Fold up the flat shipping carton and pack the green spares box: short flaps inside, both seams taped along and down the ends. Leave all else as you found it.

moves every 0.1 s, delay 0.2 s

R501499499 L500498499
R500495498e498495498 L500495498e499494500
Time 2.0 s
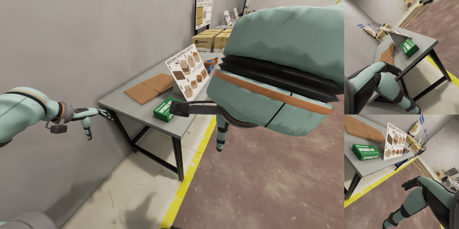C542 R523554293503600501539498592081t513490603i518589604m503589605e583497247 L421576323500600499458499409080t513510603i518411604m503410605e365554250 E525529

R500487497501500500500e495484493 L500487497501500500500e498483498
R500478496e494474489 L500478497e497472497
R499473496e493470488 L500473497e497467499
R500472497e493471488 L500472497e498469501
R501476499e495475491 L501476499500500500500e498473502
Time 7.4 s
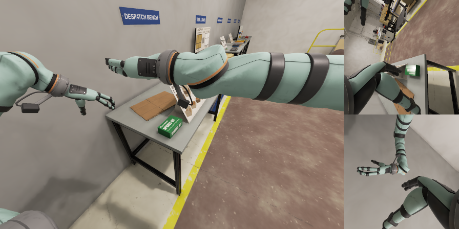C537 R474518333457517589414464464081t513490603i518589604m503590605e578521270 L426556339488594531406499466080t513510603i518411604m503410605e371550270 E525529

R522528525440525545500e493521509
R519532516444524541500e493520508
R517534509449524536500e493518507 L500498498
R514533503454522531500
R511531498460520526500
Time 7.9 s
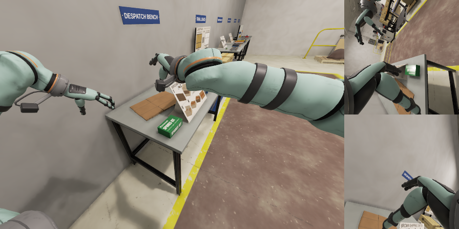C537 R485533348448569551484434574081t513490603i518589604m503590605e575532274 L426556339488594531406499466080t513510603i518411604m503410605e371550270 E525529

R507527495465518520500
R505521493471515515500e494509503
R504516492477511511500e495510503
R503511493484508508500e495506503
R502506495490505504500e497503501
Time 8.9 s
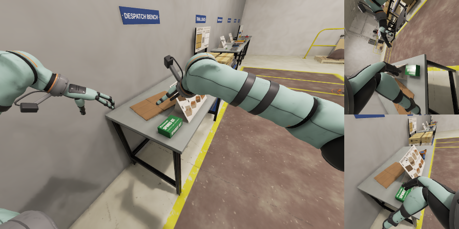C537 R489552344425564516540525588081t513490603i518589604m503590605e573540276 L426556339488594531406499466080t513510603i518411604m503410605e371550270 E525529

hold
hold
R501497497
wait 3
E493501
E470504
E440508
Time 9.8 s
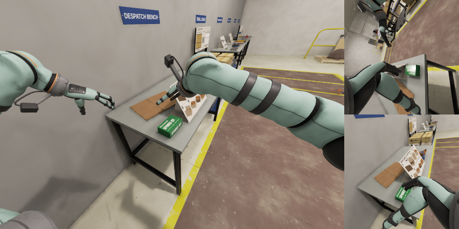C537 R489552344425564516540524588081t513490603i518589604m503590605e573540276 L426556339488594531406499466080t513510603i518411604m503410605e371550270 E525529

E417512
E414512
E433509
L501498499500500501500
hold
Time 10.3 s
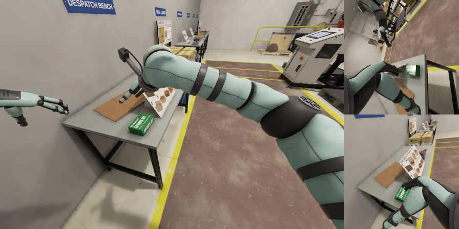C540 R454551336423564493511525596081t513490603i518589604m503590605e555539296 L396554312479594526421499439080t513510603i518411604m503410605e364549230 E508532

hold
hold
hold
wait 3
B502498502
B505495504
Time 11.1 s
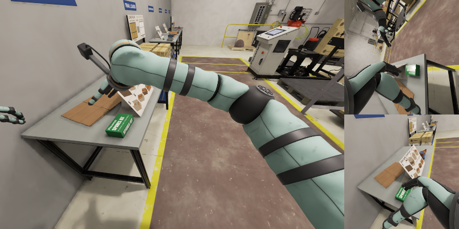C541 R440551329425564483499525597081t513490603i518589604m503590605e545538303 L385554298475594523429499429080t513510603i518411604m503410605e365548212 E500533

B508492507
B510489509
B512487511
B515485513
B517482515
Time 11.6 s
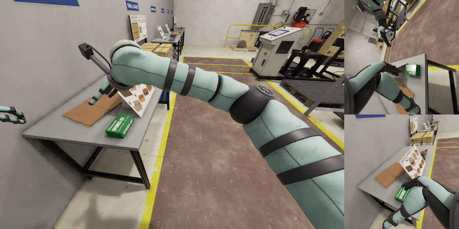C541 R441551330425564483499525597081t513490603i518589604m503590605e546538304 L386554298475594523429499429080t513510603i518411604m503410605e365548213 E500533

B519480517
B522477519
L502498499 B525475521
B527473523
B529471525
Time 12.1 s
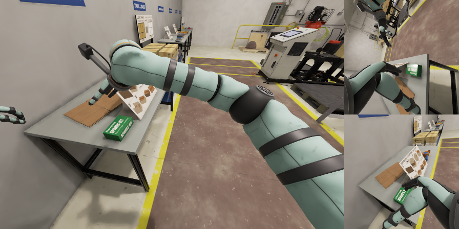C541 R440551329425564483499524597081t513490603i518589604m503590605e546538304 L386554298475594523429499429080t513510603i518411604m503410605e365548213 E500533

B531468527
B533466528
B535465530
B537463532
B539461533
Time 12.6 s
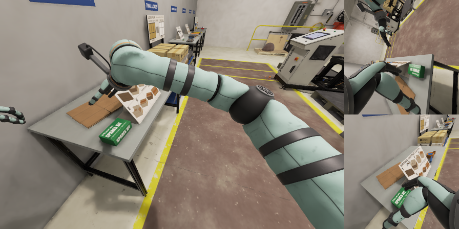C541 R440551329425564483499524597081t513490603i518589604m503590605e545538304 L385554298475594523429499429080t513510603i518411604m503410605e365548213 E500533

B540460535
B542458536
B544456537
B545455539
B547454540
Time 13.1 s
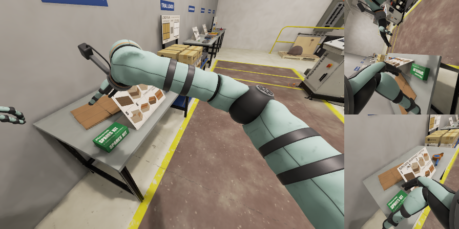C541 R440551329425564483499524597081t513490603i518589604m503590605e545538304 L385554298475594523429499429080t513510603i518411604m503410605e365548213 E500533

B548453541
B549452542
B550451542
B550450543
B551449544
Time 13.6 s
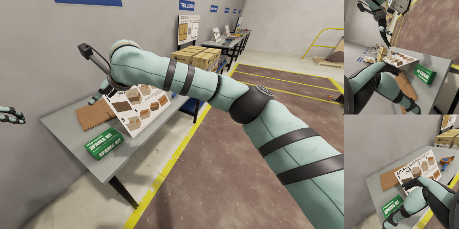C541 R440551329425564483499524597081t513490603i518589604m503590605e545538304 L385554298475594523429499429080t513510603i518411604m503410605e365548213 E500533

B552449544
B553449544
B553448545
B553448545
B553448545
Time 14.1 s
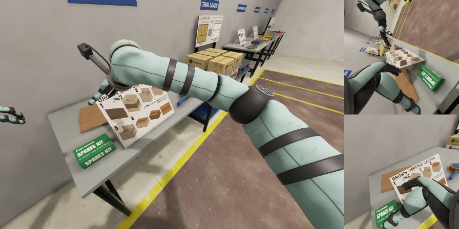C541 R440550329425564483498524597081t513490603i518589604m503590605e545538304 L385554298475594523429499429080t513510603i518411604m503410605e364548213 E500533

B553448545
B553448545
B553449545
B552449544
B551449544
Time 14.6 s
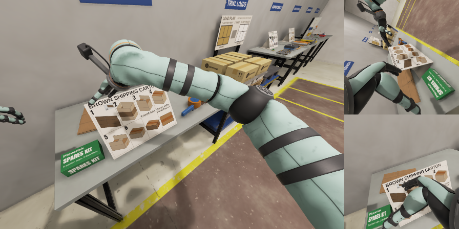C541 R440550329425564483499524597081t513490603i518589604m503590605e545538304 L385554298475594523429499429080t513510603i518411604m503410605e365548213 E500533

B551450543
B550451542
B549452542
B547453541
B547454540
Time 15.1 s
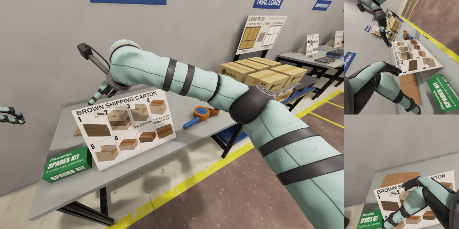C541 R440550329425564483498524597081t513490603i518589604m503590605e544538303 L385554298475594523429499429080t513510603i518411604m503410605e365548212 E500533

B546455539
B544457537
B542458536
B540459535
B539461534
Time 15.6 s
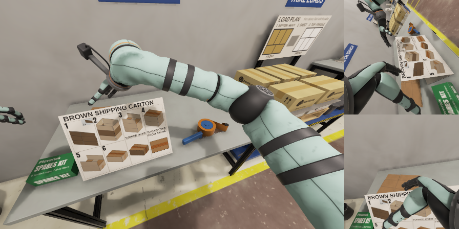C541 R440551329425564483498525597081t513490603i518589604m503590605e544538303 L385554298475594523429499429080t513510603i518411604m503410605e364548212 E500533

B537463532
B535465530
B533467528
B531468527
B529470525
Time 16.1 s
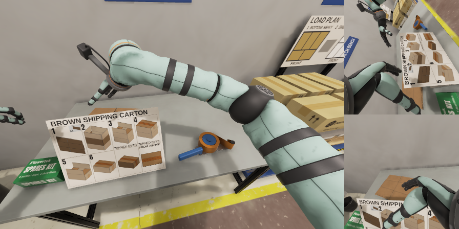C541 R440550329425564483498524597081t513490603i518589604m503590605e544538303 L385554298475594523429499429080t513510603i518411604m503410605e364548212 E500533

B527473523
B525475521
B522477519
B520480517
B517482516
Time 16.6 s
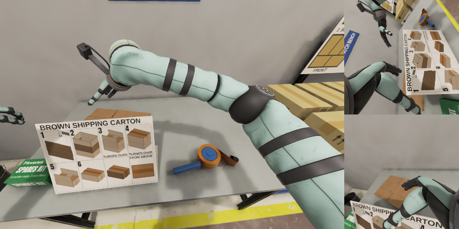C541 R440550329425564483498525597081t513490603i518589604m503590605e544538303 L385554298475594523429499429080t513510603i518411604m503410605e364548212 E500533

B515485514
B513487511
B510490508
B507492506
B505495504
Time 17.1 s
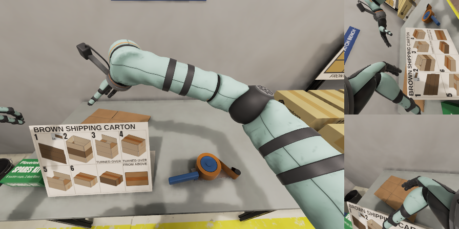C541 R440550329425564483498524597081t513490603i518589604m503590605e545538303 L385554298475594523429499429080t513510603i518411604m503410605e365548212 E500533

B502497502
hold
hold
hold
hold
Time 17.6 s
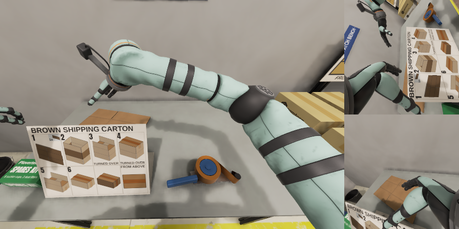C541 R440550329425564483498525597081t513490603i518589604m503590605e545538303 L385554298475594523429499429080t513510603i518411604m503410605e365548212 E500533

R500501499m500499500
R490511495500499498500t500506501i500494501m500494500
R478522491501498495500t500511501i500489501m500488500
R473527490501498494500t500511501i500488501m500488500
R473527490501498494500t500512500i500489500m500488500
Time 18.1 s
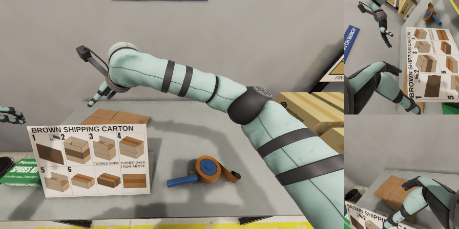C541 R438553328426565482498525597081t513491604i518588605m503588605e543539303 L385554298475594523429499429080t513510603i518411604m503410605e365548212 E500533

R479525490501498495500t500512500i500489500m500488500
R487522491t500504500i500498500m500499500
R493519491500500499500t501515499i500491499m500495499
R497516491t500503500i500497500m500497500
R497515490t500510499i500493499m500495499
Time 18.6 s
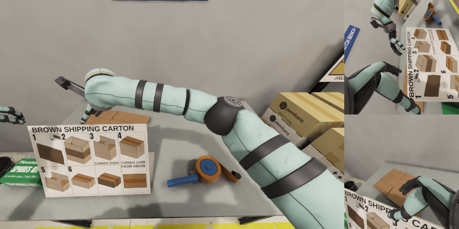C541 R426568324433572480497524597050t513508605i518571606m504571605e530544299 L385554298475594523429499429080t513510603i518411604m503410605e365548212 E500533

R497514490t499497500i500501500m500498500
R499508494i500501500
hold
Rt500498500
R501498499t500503500i500497500m500498500
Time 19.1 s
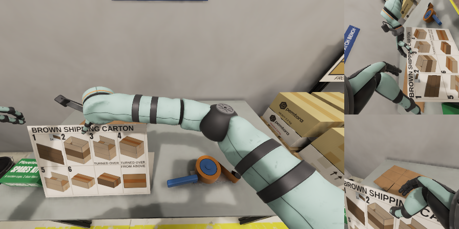C541 R423577320434572480497524597042t513513604i518567605m504568605e528548299 L385554298475594523429499429080t513510603i518411604m503410605e365548212 E500533

Rt500505500i500495500m500496500
Rm500496500
Rt500505500i500495500m500496500
Rt500504500i500495500m500496500
Rt500504500i500495500m500496500
Rt500504500i500495500m500496500
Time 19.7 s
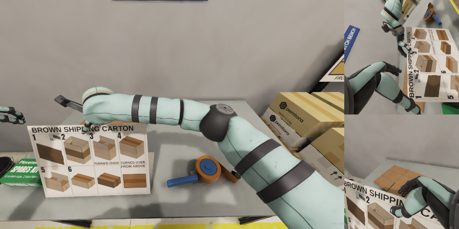C541 R423577320434572480497524597034t513516604i518562605m504564605e528548299 L385554298475594523429499429080t513510603i518411604m503410605e365548212 E500533

Rt500504500i500495500m500496500
Rt500504500i500495500m500496500
Rt500504500i500495500m500496500
Rt500504500i500495500m500496500
Rt500504500i500495500m500496500
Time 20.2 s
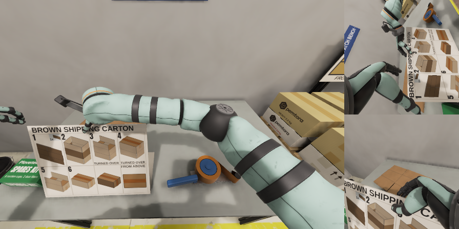C541 R423577320434572480497524597022t513522604i518555605m504558605e528548299 L385554298475594523429499429080t513510603i518411604m503410605e365548212 E500533

Rt500504500i500495500m500496501
Rt500505500i500495500m500496501
Rt500503500i500495500m500495500
Rt500499500i500494500m500494500
Rm500494500
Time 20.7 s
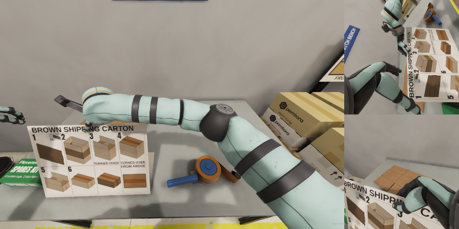C541 R423577320434572480497524597011t513526605i518547605m504552606e528548299 L385554298475594523429499429080t513510603i518411604m503410605e365548212 E500533

Rm500495500
Rt500503499m500499499
Rt501512497i499494497m500498498
Rt502522492i499487494m500495497
Rt503531485i498481489m500492495
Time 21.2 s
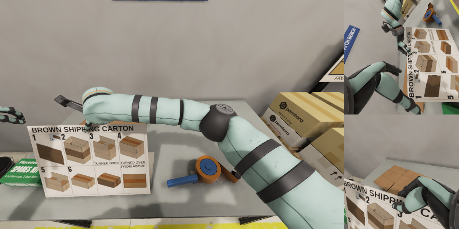C541 R423577320434572480497524597005t513526605i518542605m504544605e528548299 L385554298475594523429499429080t513510603i518411604m503410605e365548212 E500533

Rt503530485i499479488m500492496
Ri499477487
hold
hold
hold
